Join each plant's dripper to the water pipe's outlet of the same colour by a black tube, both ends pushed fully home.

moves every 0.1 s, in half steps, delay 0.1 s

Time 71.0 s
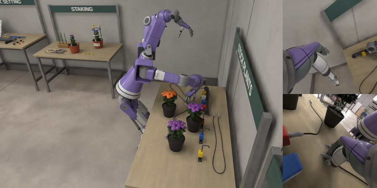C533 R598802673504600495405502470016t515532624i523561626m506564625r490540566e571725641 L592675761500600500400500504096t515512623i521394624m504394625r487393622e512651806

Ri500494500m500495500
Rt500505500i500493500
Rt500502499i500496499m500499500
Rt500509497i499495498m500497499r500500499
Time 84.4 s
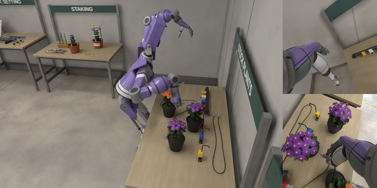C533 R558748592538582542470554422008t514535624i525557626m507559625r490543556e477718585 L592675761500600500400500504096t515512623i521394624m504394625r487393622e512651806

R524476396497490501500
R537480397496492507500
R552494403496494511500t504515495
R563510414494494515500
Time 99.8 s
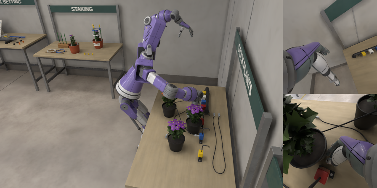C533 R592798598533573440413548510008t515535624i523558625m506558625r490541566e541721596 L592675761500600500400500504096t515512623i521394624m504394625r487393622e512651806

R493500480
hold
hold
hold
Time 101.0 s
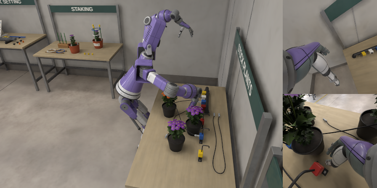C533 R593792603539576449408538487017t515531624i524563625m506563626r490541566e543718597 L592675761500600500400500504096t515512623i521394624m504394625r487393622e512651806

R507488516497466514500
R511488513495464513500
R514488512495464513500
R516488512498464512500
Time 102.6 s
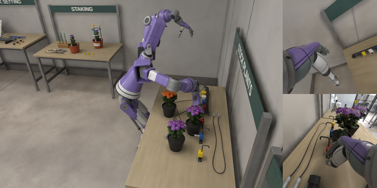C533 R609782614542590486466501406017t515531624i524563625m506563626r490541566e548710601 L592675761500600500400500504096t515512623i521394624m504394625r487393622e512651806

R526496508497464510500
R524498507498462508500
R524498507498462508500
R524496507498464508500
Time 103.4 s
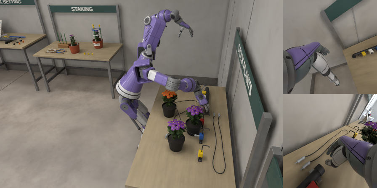C533 R619781618532595502521495402017t515531624i524563625m506563626r490541566e545706599 L592675761500600500400500504096t515512623i521394624m504394625r487393622e512650806

R523502504498464508500
R525500505498464508500
R524500507498464508500
R524500507496464507500
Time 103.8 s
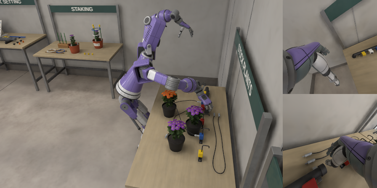C533 R623782619526596508543495410017t515531624i524563625m506563626r490541566e545705599 L592675761500600500400500504096t515512623i521394624m504394625r487393622e512650806

R521500507496464507500
R522500506496462507500
R522502506496462507500e496508495
R521502507496464507500
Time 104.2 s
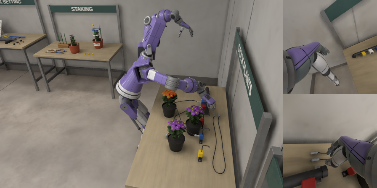C533 R628782621518598511566496425017t515531624i524563625m506563626r490541566e544705598 L592675761500600500400500504096t515512623i521394624m504394625r487393622e512650806

R523502508495464509500
R525496509496464507500
R523500508493464508500
R521502507493462508500
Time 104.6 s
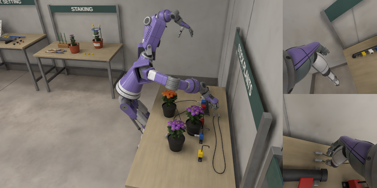C533 R633782623508599511586499449017t515531624i524563625m506563626r490541566e546705600 L592675761500600500400500504096t515512623i521394624m504394625r487393622e512651806

R521504507494464506500
R521504507494466506500
R517502507495474504500
R511502504496482503500
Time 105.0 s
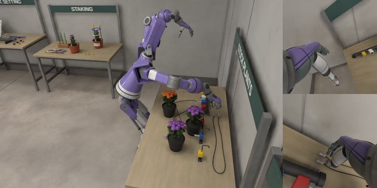C533 R637783624501600508595501470017t515531624i524563625m506563626r490541566e548705602 L592675761500600500400500504096t515512623i521394624m504394625r487393622e512651806

R505500503497490501500
hold
R500500500
hold
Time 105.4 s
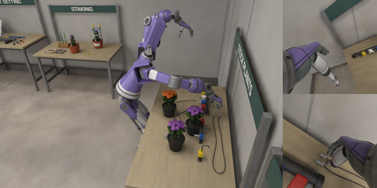C533 R638783624499600506598502478017t515531624i524563625m506563626r490541566e550705603 L592675761500600500400500504096t515512623i521394624m504394625r487393622e512651806

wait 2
R497522498502500501500t500503499i500499499m500498499
R495548497t501508498i499496499m500496498r500500499
R495572497503500499500t500503500i499499500m500498500r500499500
R497580498503500499500t501508498i499496499m500497499r500500499
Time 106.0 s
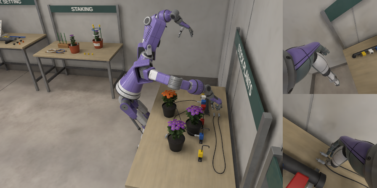C533 R638789624499600506598502478010t515535623i524560625m506560624r490541565e551710603 L592675761500600500400500504096t515512623i521394624m504394625r487393622e512651806

R496568500t501513495i499493498m500494497r500500497
R497544501t500496501i501501501m500501501r500500501
R497528501e501526503
R496522503t499489504m500505503
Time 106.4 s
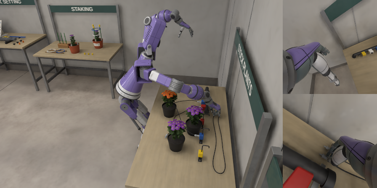C533 R637801624499600508598502478004t516540622i523558625m506558624r490540565e552716605 L592675761500600500400500504096t515512623i521394624m504394625r487393622e512651806

R498516499t500493502
R500508500
R498508499502500501500t500499500
Rm501503501
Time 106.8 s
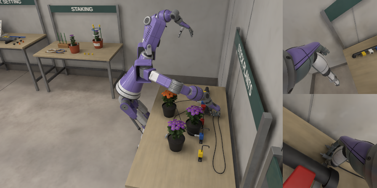C533 R637803624500600508598502478013t515531625i524560625m506559624r490540566e552717605 L592675761500600500400500504096t515512623i521394624m504394625r487393622e512651806

Ri500502500
Rt500504500i500498500m501500501
R501508503t500506500i500495500m500497501
R502506505t500506500
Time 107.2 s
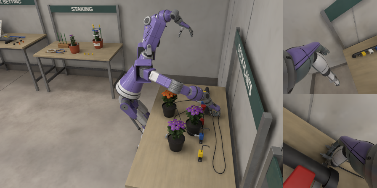C533 R637803624500600508598502478013t515532625i524560625m507559624r490540566e552717605 L592675761500600500400500504096t515512623i521394624m504394625r487393622e512651806

Rt500503499i500494500m500499501
Rt502510497i499498499m500499499r500500499
Rt503516495i498496498m500497498r500500497
Rt503521493i498494497m499495497
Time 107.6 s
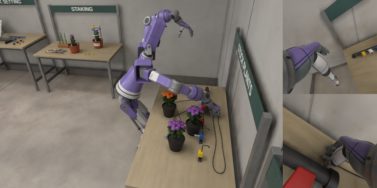C533 R637803625499600508598502478010t514532625i524557626m506557625r490540566e552717605 L592675761500600500400500504096t515512623i521394624m504394625r487393622e512651806

Rt503519494r500500497
Ri499492497m499493497r500500497
hold
Rr500500497
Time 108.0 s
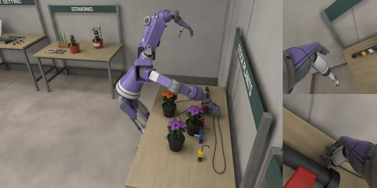C533 R637803625500600508598502478008t514534625i524557625m506558624r490540562e552717605 L592675761500600500400500504096t515512623i521394624m504394625r487393622e512651806

R500504500
R500488500r500501497
R503466502
R512440516497502501500
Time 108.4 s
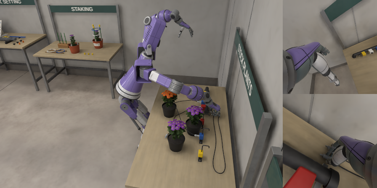C533 R637801625499600508598503478008t514534625i524557625m506558624r490541558e552717605 L593675761500600500400500504096t515512623i521394624m504394625r487393622e512651806

R516430537496506503500r500501498
R524434564495510504500
R528442585493512508500
R527450598493516508500e555466570
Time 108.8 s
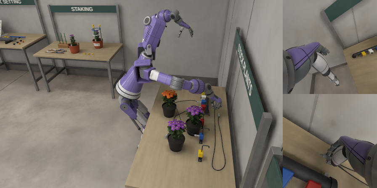C533 R641788634498600506596504473008t514534625i524557625m506558624r490542556e554711607 L592675761500600500400500504096t515512623i521394624m504394625r487393622e512651806

R523458602495520509500
R516468606500524509500
R513476606502528508500
R509484602502530508500
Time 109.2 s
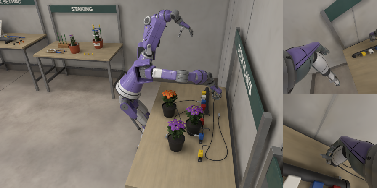C533 R645779656492600505590509458008t514534625i524557625m506558624r490542556e565705623 L592675761500600500400500504096t515512623i521394624m504394625r487393622e512651806

R504486603504530509500
R494488593504532509500
R486488586507534508500
R479492573507536508500
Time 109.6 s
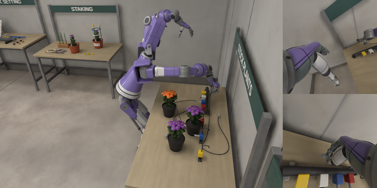C533 R644776680487598512575518436008t514534625i524557625m506558624r490542556e574705645 L592675761500600500400500504096t515512623i521394624m504394625r487393622e512651806

R477496561507534508500
R471498551509534508500
R466498540509534508500
R461500537509536508500
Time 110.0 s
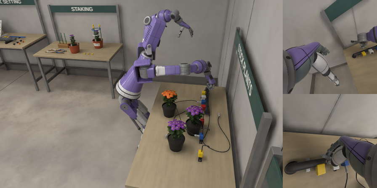C533 R639775690486597520558525422008t514534625i524557625m506558624r490542556e575706653 L592675761500600500400500504096t515512623i521394624m504394625r487393622e512651806

R458504534509536505500
R457506531509536505500
R458506525510534506500
R458506522510534506500
